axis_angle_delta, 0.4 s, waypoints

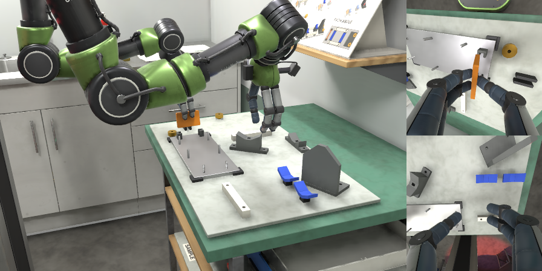R 523 -116 165, 0 1 -100, 6 -100 -1, 42, tips 0 -30 146, 12 29 147, -12 29 147. L 427 202 96, 18 -31 -93, 1 95 -32, 2, tips 0 11 144, 12 -9 147, -12 -9 147. Base. Camera 149 -922 487, 26 89 -37, 96 -29 -3

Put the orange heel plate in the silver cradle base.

right position: 0.0 0.0 0.0; gripper: 4.2; thumb: 0.0 0.0 0.0; index: 0.0 0.0 0.0; middle: 0.0 0.0 0.0
left position: 0.2 0.0 -1.2; rotation: -0.84 -0.55 0.00 1.8; gripper: 0.0; thumb: 0.0 -1.5 -0.7; index: 0.0 1.3 -0.6; middle: 0.0 1.3 -0.6
base: 0.0 0.0 0.0
